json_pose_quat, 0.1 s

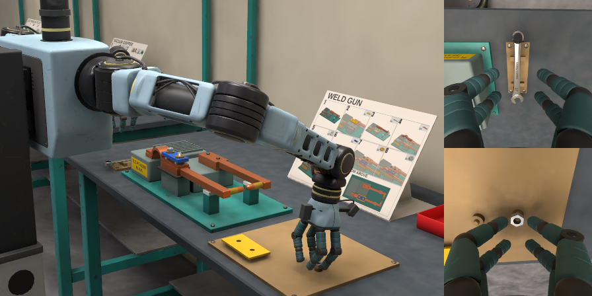R 381 -479 25, -17 4 -98, -20 -98 0, 24, tips 19 -20 131, 19 20 131, -19 18 131, -19 -18 130. L 449 424 130, 3 3 -100, 11 99 3, 49, tips 19 33 131, 19 -32 131, -19 -32 131, -19 33 131. Base. Camera -524 -1290 611, 60 75 -27, 78 -63 1
{"right": {"position": [0.381, -0.479, 0.025], "rotation": [0.009, -0.991, 0.101, 0.088], "gripper": 0.024, "thumb": [0.019, -0.020, 0.131], "index": [0.019, 0.020, 0.131], "middle": [-0.019, 0.018, 0.131], "ring": [-0.019, -0.018, 0.130]}, "left": {"position": [0.449, 0.424, 0.130], "rotation": [0.016, 0.053, 0.998, 0.015], "gripper": 0.049, "thumb": [0.019, 0.033, 0.131], "index": [0.019, -0.032, 0.131], "middle": [-0.019, -0.032, 0.131], "ring": [-0.019, 0.033, 0.131]}, "base": [0.000, 0.000, 0.000]}

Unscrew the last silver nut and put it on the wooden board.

{"right": {"position": [0.381, -0.478, 0.071], "rotation": [0.009, -0.991, 0.104, 0.088], "gripper": 0.017, "thumb": [0.019, -0.018, 0.130], "index": [0.019, 0.016, 0.130], "middle": [-0.019, 0.016, 0.130], "ring": [-0.019, -0.016, 0.130]}, "left": {"rotation": [0.016, 0.053, 0.998, 0.014], "index": [0.019, -0.033, 0.131], "middle": [-0.019, -0.033, 0.131]}}
